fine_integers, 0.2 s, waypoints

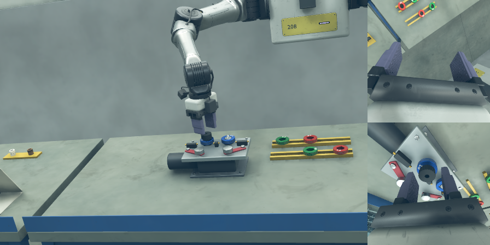R 668 -337 133, 0 0 -100, -86 51 -1, 45. L 475 154 477, 20 -47 -86, -65 -72 25, 94. Camera 2086 7 710, -90 -26 -35, -22 96 -16
66847,-33658,13285,-15460,27312,-64,4515,47484,15400,47717,25504,-8867,4920,9400

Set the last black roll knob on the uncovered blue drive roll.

62703,-34622,13700,-17283,26203,-56,4515,47461,15378,47688,25506,-8867,4913,9400
